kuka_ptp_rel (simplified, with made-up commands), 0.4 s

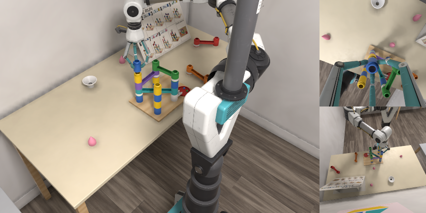R joints 108 43 -110 89 -78 82 -40, 558 -181 1010, 0 0 -100, -12 -99 0, 31, tips 0 -22 199, 18 10 199, -19 10 198. Torso joints 379. Base. Camera -281 580 1873, 47 -52 -71, -74 -67 0

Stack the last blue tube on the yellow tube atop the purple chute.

PTP_REL {A1 -1.24, A2 0.00, A3 -0.26, A4 0.08, A5 -0.86, A6 -1.17, A7 0.16}
GRIP(15.6)
